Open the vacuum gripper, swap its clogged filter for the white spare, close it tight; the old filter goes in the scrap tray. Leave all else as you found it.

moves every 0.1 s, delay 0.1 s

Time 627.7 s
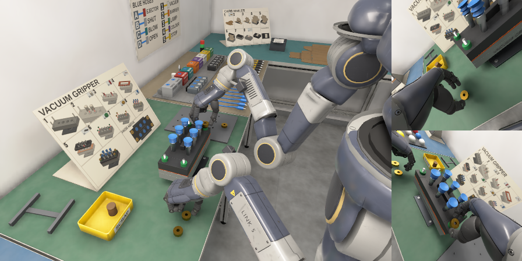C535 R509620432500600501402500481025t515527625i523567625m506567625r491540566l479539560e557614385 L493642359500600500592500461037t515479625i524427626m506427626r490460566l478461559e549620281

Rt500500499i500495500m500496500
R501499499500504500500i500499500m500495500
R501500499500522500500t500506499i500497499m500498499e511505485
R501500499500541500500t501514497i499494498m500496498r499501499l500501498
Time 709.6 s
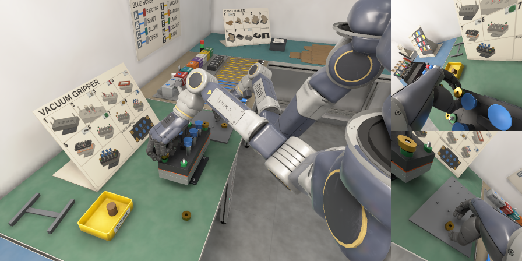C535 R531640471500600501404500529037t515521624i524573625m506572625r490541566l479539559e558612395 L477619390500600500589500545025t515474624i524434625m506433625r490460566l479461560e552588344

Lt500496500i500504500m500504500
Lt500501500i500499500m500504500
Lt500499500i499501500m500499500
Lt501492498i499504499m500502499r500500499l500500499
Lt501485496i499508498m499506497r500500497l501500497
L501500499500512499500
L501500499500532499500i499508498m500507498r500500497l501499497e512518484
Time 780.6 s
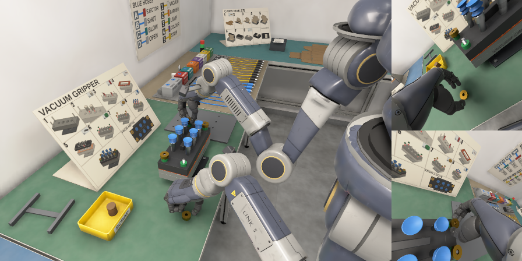C535 R494619437500600500438500578018t514530624i524563625m506563625r490543556l478542551e555613372 L494643359500600500592500461036t516479624i524428626m506427625r490460566l479461560e551620282

R501501499500517500500e494496492
R501501499500510500500
hold
Rt504518494m500489495
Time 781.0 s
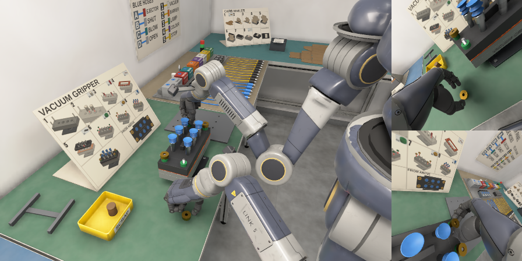C535 R494619437500600501457499590018t514530624i524563625m506563625r490543556l478542551e553611370 L494642359500600500592500461036t516479624i524428626m506427625r490460566l479461560e551620282

hold
hold
R501500499500500500500t501509498i499496499m500495498
Rt499500500i500499500m500500501
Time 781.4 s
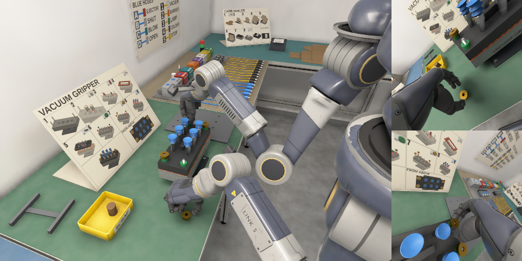C535 R494619437500600501458499591018t515530624i524563625m506563625r490543556l478542551e553611370 L494643359500600500592500461036t516479624i524428626m506427625r490460566l479461560e551620282

Rt499499500i500501500m500502500
Rt499498500i500503500m500502500
Rt500497500i500504500m500503500
Rt500493500i500507500m500507500r500499502l500499501
Rr500498506l501497503
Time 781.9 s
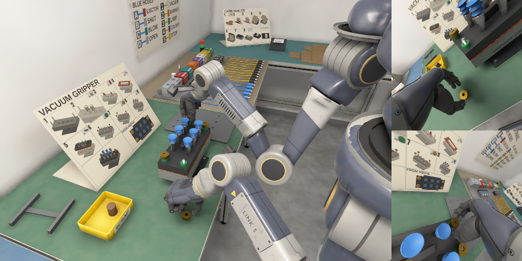C535 R494619437500600501458500591024t514528624i524567625m506566625r490543556l478542551e554611370 L494643359500600500592500461036t516479624i524428626m506427625r490460566l479461560e551620282

Rt501496500i500503500r500499504l500499504
Rr500499503l500499503
Rr500499505l500499505
R501500499500489500500
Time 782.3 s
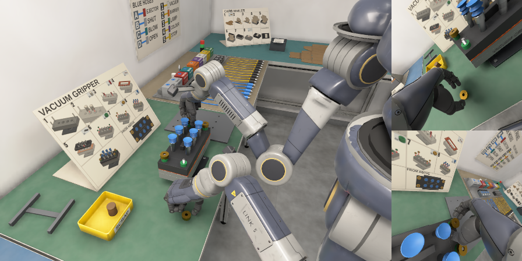C535 R494619437500600501458500591036t515522624i524572625m506572625r490541560l478540554e554612370 L494642359500600500592500461036t516479624i524428626m506427625r490460566l479461560e551620282

R501500499499468500500r500501503l501500504
R501499500499454500500r500500502
R501498501500449500500r500500501
R501498500500448501500
